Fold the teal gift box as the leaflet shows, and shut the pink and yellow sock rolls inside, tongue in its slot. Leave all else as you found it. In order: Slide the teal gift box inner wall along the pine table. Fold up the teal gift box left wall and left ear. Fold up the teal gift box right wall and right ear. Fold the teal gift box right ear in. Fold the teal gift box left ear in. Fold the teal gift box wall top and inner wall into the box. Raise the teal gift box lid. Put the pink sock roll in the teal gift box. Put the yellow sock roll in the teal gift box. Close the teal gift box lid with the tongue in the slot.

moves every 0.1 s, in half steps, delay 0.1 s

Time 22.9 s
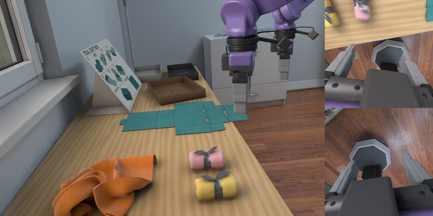C520 R605571491499600500535501594094e678483514 L543562403500600500535499594093e617480372

hold
R500496500 L500496500
R500484500e500484500 L500484500e500484500
R500468500e500468500 L500468500e500468500
R500450500e500452500 L500450500e500452500
R500436500e504444499 L500436500e502444499
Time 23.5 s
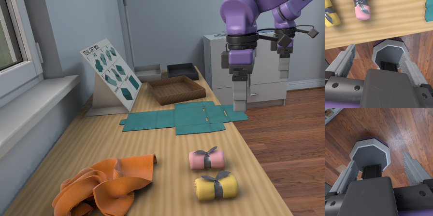C520 R605569491499600500535500594094e679482514 L543560403500600500535500594093e617478372

R500434500e504442499 L500432500e502442499
R500436500e504442499 L500436500e502442499
R500440500e502444499 L500440500e502444499
R500442500e502444499 L500444500e500444500
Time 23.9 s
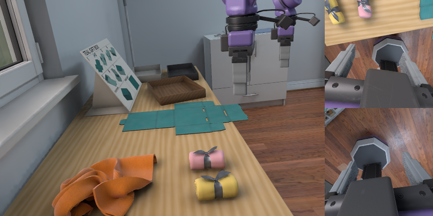C520 R605558491499600500535501594094e679470513 L543549403500600500535500594093e617467372

R500446500e500444500 L500446500e500444500
R500444500e500444500 L502444499e500444500
R502446499e500444500 L502446499e500444500
R500446500e500444500 L500446500e500444500
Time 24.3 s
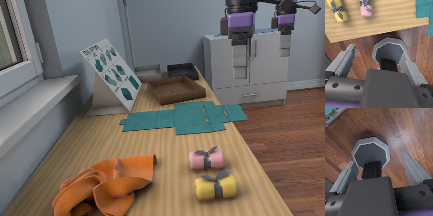C520 R605549491499600500535501594094e679461513 L543540403500600500535500594093e617458372

R500452500e496444501 L500452500e498444501
R500466500e494454502 L500466500e496454501
hold
hold
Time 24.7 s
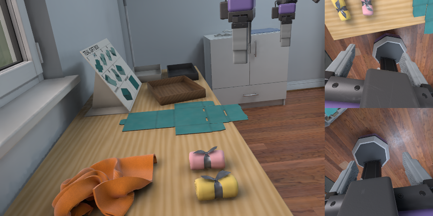C520 R605542491499600500535500594094e679455513 L543533403500600500535500594093e617451372

hold
hold
B504500500
B515500500
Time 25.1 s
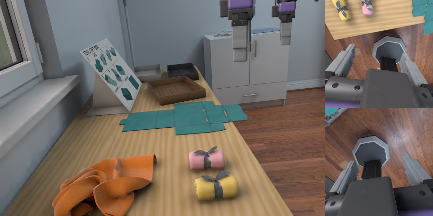C520 R605541491499600500535500594094e678453514 L543532403500600500535500594093e617450372

B530500500
B540500500
B540500500
B530500500
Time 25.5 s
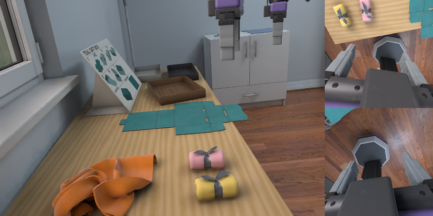C520 R594541496499600500535501594094e665453519 L532532408500600500535500594093e603450377

hold
hold
hold
hold
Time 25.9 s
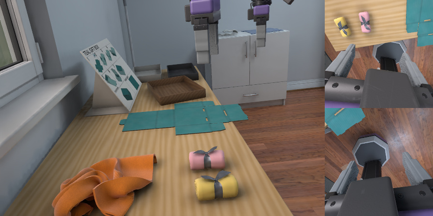C520 R588542498499600500535501594094e662453520 L526533410501600500535500594093e600450379

hold
hold
hold
hold
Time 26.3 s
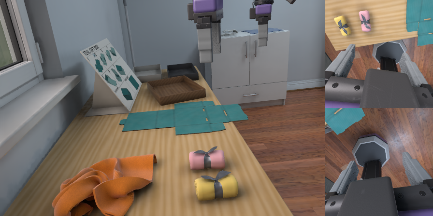C520 R588542498499600500535501594094e662453520 L526533410500600500535500594093e600450379

hold
hold
hold
R496504499500496500466 L504508505504498501460
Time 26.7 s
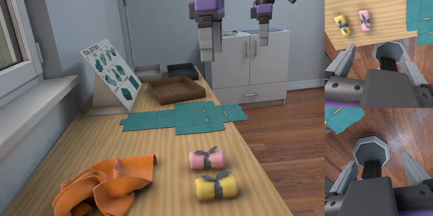C520 R589541498499600500535501594094e662453520 L527532410500600500535500594093e600450379

R493506498499490502500e489512520 L511514509509496502460
R486514494499482502500e479524537 L518526518515494502460
R477518492497474503500e471534550 L521538523521492500476
R468524490497468505500e463540552 L524548533527490501500
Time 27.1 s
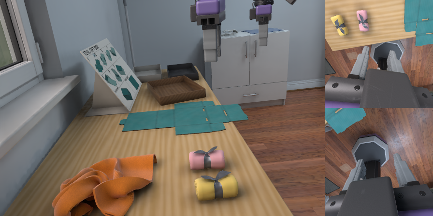C520 R588542497498600499529501596060e659456524 L528535411499600505533495594029e601450377

R460524491497464505500e459540545 L528554538532486501500
R457526489498460507500e456536534 L532556541534486503500
R457526487496458507500 L535556544536484502500
R457526487496458507500 L537554543536484502500
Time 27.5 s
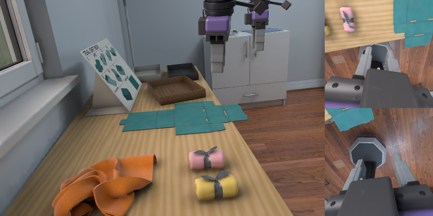C520 R582546496496600498512503599060e654461529 L532542417498598520527482594029e601450373

R459528489495458506500 L538554545536484502500
R459528489495458506500 L538552545537486504500
R459528489495460506500 L536552546535486505500
R459528487496460507500 L533554543535486505500
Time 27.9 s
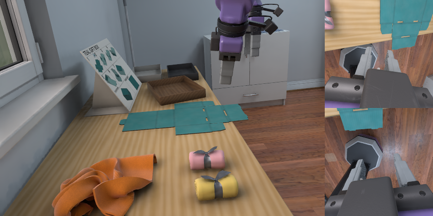C520 R575551494494600494489505599060e647465532 L538551424494592538520464591029e598451366

R459530487496458507500 L529554544536486502500
R459530487496458507500 L529556542536486502500
R459530487495458506500 L531556541536486502500
R459530487497460505500 L533556543536484502500
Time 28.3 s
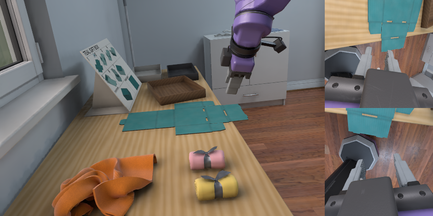C520 R569555492493599490466507594060e640470534 L543560431488583555514447584029e590456356

R461532488498458507500 L535554544536484502500
R461532488496458507500 L535552542536484502500
R461530488496458507500 L534552540536486502500
R459530489495460506500 L531552537537486504500
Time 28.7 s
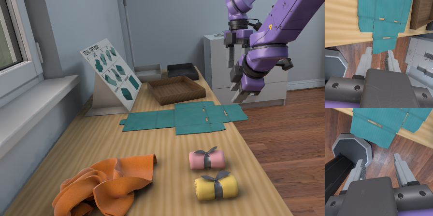C520 R561561490493599486442507581060e632478535 L549570439482569570507430571029e574478340

R459530487495460506500 L531552535537484504500
R459530487495460506500 L530552533537484504500
R461528486496458507500 L531552535536484502500
R461528486496458507500 L528550533536484502500
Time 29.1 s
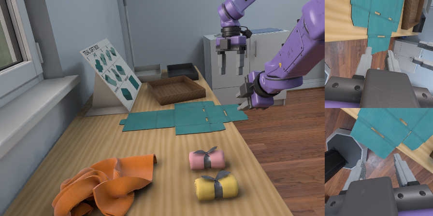C520 R555565488493598482427507568060e628482535 L553577445475556579504419559029e568499332

R461528486496458507500 L525548530538484502500
R459528487498458507500 L522546525538484504500
R461528486498458507500 L518544520538486504500
R461528486496460507500 L517542516538488502500
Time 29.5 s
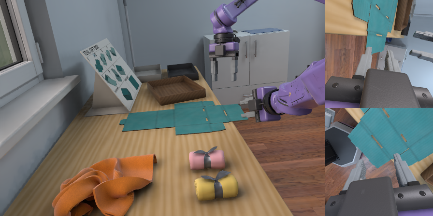C520 R548570485495598479412505546060e620490533 L558586451466537586501408540029e566527330

R463528486495460506500e468550490 L514540513540490501500
R463528488495460506500 L513540511540490501500
R463526486495460506500 L512540507538490502500
R463524488498462507500 L510538505535492500500
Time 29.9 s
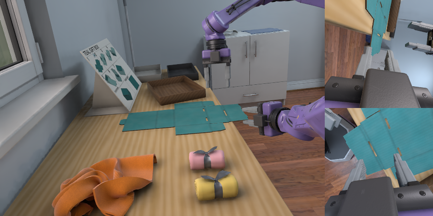C520 R541575483497597475403504525060e615498531 L560592453460518590500402520029e568540333

R466522489498466507500 L507534504532492501500
R473518491497472505500 L505526503525494501500
R480514495497480503500 L505520503519496501500
R489508497499488502500
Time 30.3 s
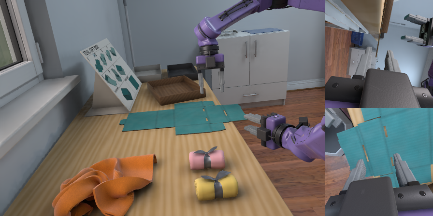C520 R536578481500596474400501506060e611503527 L561598453456503590500400503029e569548337

hold
hold
R500500500
hold
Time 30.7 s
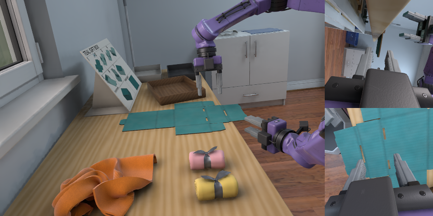C520 R535579481500596473400500503060e610504527 L561598453456500590500400499029e569549338

hold
L499500504
R500500500 L498498509
L495498518
L493496525
L490496532
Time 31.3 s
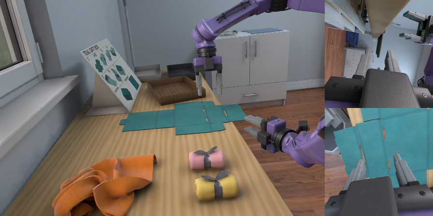C520 R535579481500596473400500503060e610504527 L560598455456500590500400500029e568550340

L492496536
L491498534
L492498531
L491500526
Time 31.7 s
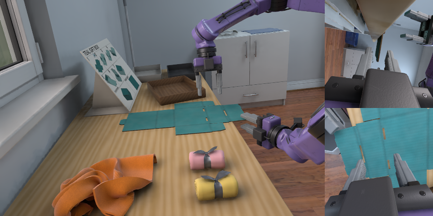C520 R535579481500596473400500503060e610504527 L559598460456500590500400499029e567550343

L493500521
L495500512
hold
hold
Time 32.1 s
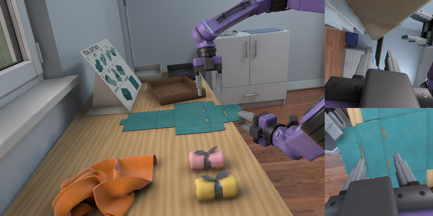C520 R535579481500596473400500503060e610504527 L558598463456500590500400500029e566551346

L501500502500500500470
hold
hold
L500500500
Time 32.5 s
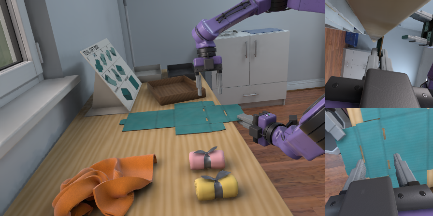C520 R535579481500596473400500503060e610504527 L558598464456500590500400500006e566551347

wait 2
L506500498
L510500497
L517498495e508508491
L523498491
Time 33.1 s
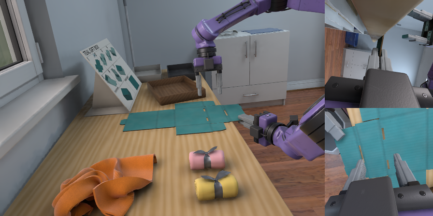C520 R535579481500596473400500503060e610504527 L559598464456500590500400500005e566551346

L531498491
L535498492
L539500491
L540500488
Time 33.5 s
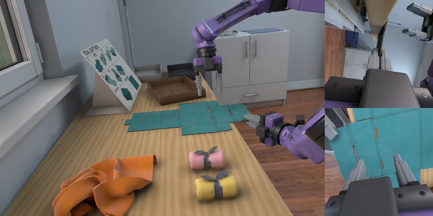C520 R535579481500596473400500503060e610504527 L564598462456500590500400500006e568553345

L540500486
L540500486
L538500487
L538500489
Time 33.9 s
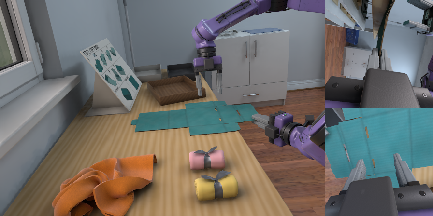C520 R535579481500596473400500503060e610504527 L570598460456500590500400500006e569554344

L540500488
L542502488
L540500488e516514491
L535500490
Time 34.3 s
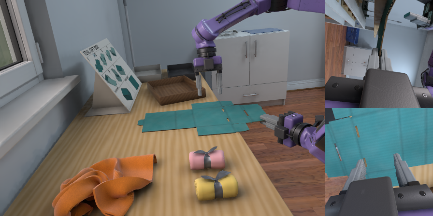C520 R535579481500596473400500503060e610504527 L576598459456500590500400500006e570556343

L527498492
L519498493
hold
L506500498
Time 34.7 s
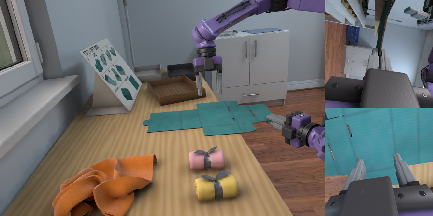C520 R535579481500596473400500503060e610504527 L580598457456500590500400500005e572557342

hold
hold
hold
R500506500
R500512500
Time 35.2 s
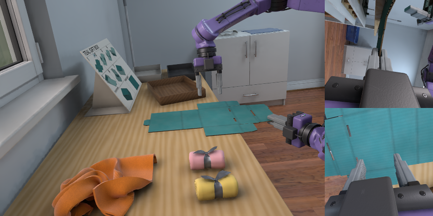C520 R535579481500596473400500503060e610504527 L581598457456500590500400500005e572558342

R502522499
R502530499
R502538499
R502544499
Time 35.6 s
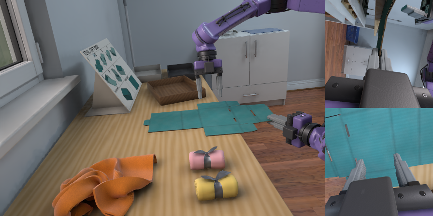C520 R535583481500596473400500503060e610506527 L581598457456500590500400500005e572558342

R502546499e496530501
R502546499
R502544499
R502540499
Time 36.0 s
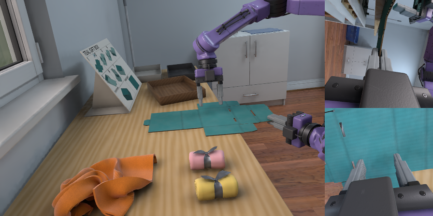C520 R535590481500596473400500503060e609509527 L581598457456500590500400500005e572558342

R502532499
R501524498
R499516498
hold
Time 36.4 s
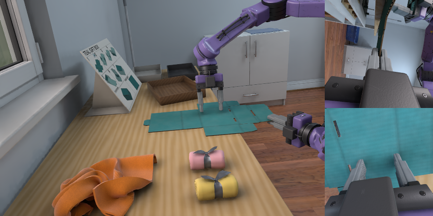C520 R536595481500596473400500503060e608513526 L581598457456500590500400500005e572558342

R500506500
R500506500
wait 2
L500500500500500500529
hold
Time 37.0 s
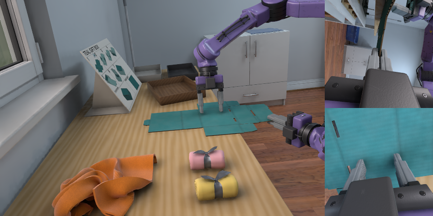C520 R536596481500596473400500503060e608513526 L581598457456500590500400500008e572558342

hold
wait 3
L496500495
R498508501 L493500490
L488498479
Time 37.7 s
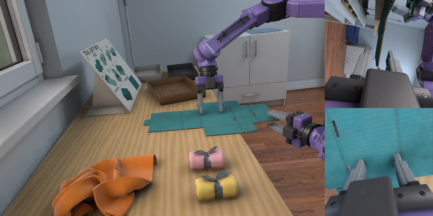C520 R536596481500596473400500503060e608513526 L581598457456500590500400500034e572558342

L482498472
L473500464500502500500
L468502461
L466500462
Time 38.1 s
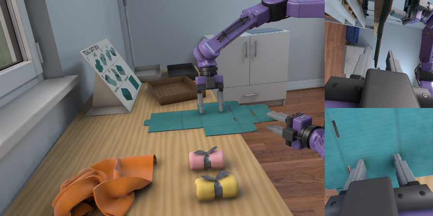C520 R536596481500596473400500503060e608513526 L578597452456500590500400500034e572553337

L465500464500502500500
L464500469
L461500472500502500500
L456500477500502500500
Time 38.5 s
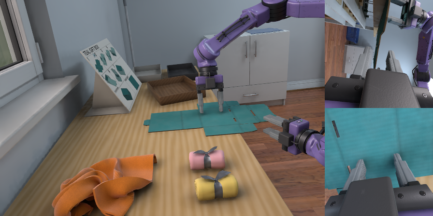C520 R536596481500596473400500503060e608513526 L573597447457500590500400500034e572549333

L453498482500504500500
L449498488e499476484
L445496491
L446496495500502500500
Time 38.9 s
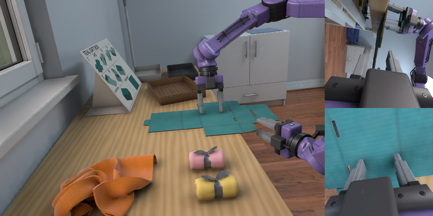C520 R536596481500596473400500503060e608513526 L566597443459500591500400500034e572545330

L453496497
L462498498499502498500
L473500499499502498500
L482500501
